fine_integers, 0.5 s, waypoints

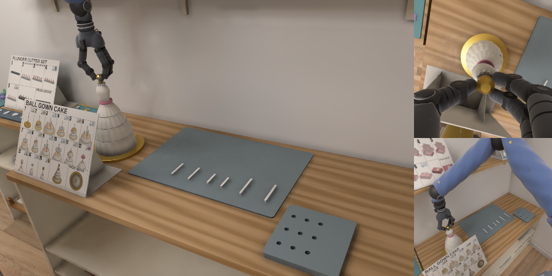R 793 15 332, 1 1 -100, 25 -97 -1, 21, tips 0 -21 174, 15 24 177, -15 21 176. Base. Camera -150 -1113 788, 72 49 -49, 52 -85 -10
79313,1467,33198,-31095,-3961,-123,2077,0,-2088,17425,1517,2367,17711,-1517,2112,17639,0,0,0

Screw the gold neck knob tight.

79679,1517,33211,-28930,12146,-136,262,0,403,16285,1517,-41,16795,-1517,19,16873,-3,-2,-1
